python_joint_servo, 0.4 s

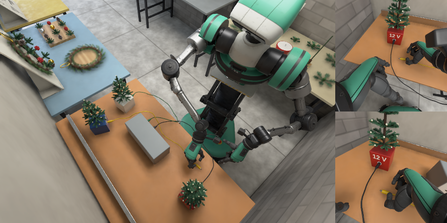R joints 78 15 -99 85 -148 53 -69, 550 106 821, 5 44 -89, 99 -16 -2, 15, tips 17 26 107, 17 68 108, 6 44 74, -10 40 66, -21 39 59. L joints 5 44 -9 128 43 -75 70, 434 175 874, -3 -59 -80, -89 -35 29, 70, tips 15 12 123, 15 -103 124, 7 -43 74, -10 -40 66, -21 -39 59. Torso joints 258. Base. Camera 865 129 1776, -42 -31 -85, -62 78 2
right.servo_j([1.366, 0.266, -1.727, 1.477, -2.588, 0.920, -1.208])
right.gripper.move(0.015)
right.move_thumb(0.017, 0.026, 0.107)
right.move_index(0.017, 0.068, 0.108)
right.move_middle(0.006, 0.044, 0.074)
right.move_ring(-0.010, 0.040, 0.066)
right.move_little(-0.021, 0.039, 0.059)
left.servo_j([0.080, 0.761, -0.154, 2.233, 0.746, -1.309, 1.215])
left.gripper.move(0.070)
left.move_thumb(0.015, 0.012, 0.123)
left.move_index(0.015, -0.103, 0.124)
left.move_middle(0.007, -0.043, 0.074)
left.move_ring(-0.010, -0.040, 0.066)
left.move_little(-0.021, -0.039, 0.059)
torso.move(0.258)
base.move(0.000, 0.000, 0.000)

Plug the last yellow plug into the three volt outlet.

right.servo_j([1.363, 0.249, -1.736, 1.435, -2.593, 0.857, -1.247])
right.move_index(0.017, 0.068, 0.107)
right.move_ring(-0.010, 0.040, 0.065)
right.move_little(-0.021, 0.040, 0.059)
left.servo_j([0.073, 0.765, -0.142, 2.235, 0.751, -1.306, 1.214])
left.gripper.move(0.071)
left.move_thumb(0.015, 0.012, 0.124)
left.move_index(0.015, -0.105, 0.124)
